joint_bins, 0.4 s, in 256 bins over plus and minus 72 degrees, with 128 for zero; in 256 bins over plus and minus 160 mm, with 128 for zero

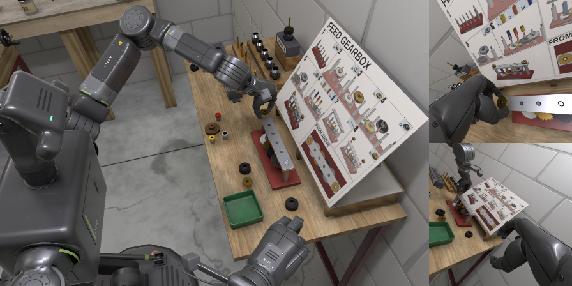R joints 88 70 -60 118 -91 42 -173, 518 -189 166, 37 34 -86, 64 58 50, 51, tips 15 14 124, 23 79 126, 6 79 125, -10 40 66, -21 39 59. L joints 136 39 -123 97 80 -75 87, 590 249 107, 0 1 -100, -85 -52 0, 12, tips 16 -28 124, 15 -66 125, 7 -44 65, -10 -40 58, -21 -40 53. Torso joints 184. Base. Camera 404 -448 782, 2 67 -74, 98 -14 -10

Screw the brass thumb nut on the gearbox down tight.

128 128 128 128 128 128 128 134 128 128 128 128 128 128 128 128 128 128 128 128 128 128 128 129 137 129 131 131 145 96 0 128 128 128 128 128 128 128 128 127 128 127 127 128 128 128 127 128 128 128
